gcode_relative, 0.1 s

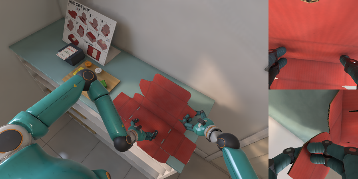R 611 -165 942, 43 64 -64, -90 31 -30, 1, tips 0 -18 134, 12 -1 126, -12 1 130. L 477 -17 842, 74 -8 -67, 5 100 -7, 100, tips 0 59 146, 12 -58 147, -12 -58 147. Base. Camera 158 -110 1645, 49 29 -82, 59 -80 7

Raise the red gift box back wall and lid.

T1 G91 G1 X0.0 Y0.0 Z0.0 A0.0 B0.0 C0.0 S0.3
T2 G91 G1 X0.0 Y0.0 Z0.0 A0.0 B0.0 C0.0 S85.0
